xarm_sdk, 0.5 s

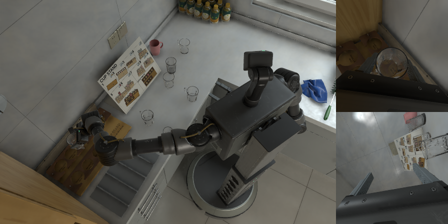R 343 -83 196, 90 39 20, 12 21 -97, 110. L 536 751 177, 30 69 -66, 92 -39 1, 76. Base. Camera -257 568 1468, 43 -23 -87, -55 -83 -5
right.set_servo_cartesian([342.6, -83.3, 195.7, -78.6, 8.2, -65.2])
right.set_gripper_position(850)
left.set_servo_cartesian([535.7, 751.4, 176.9, 179.3, -48.8, 67.2])
left.set_gripper_position(588)
base.move(0.0, 0.0, 0.0)

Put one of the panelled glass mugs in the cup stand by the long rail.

right.set_servo_cartesian([342.4, -83.6, 195.7, -78.5, 8.3, -65.2])
left.set_servo_cartesian([539.4, 781.8, 170.5, 179.4, -48.7, 74.9])
left.set_gripper_position(511)
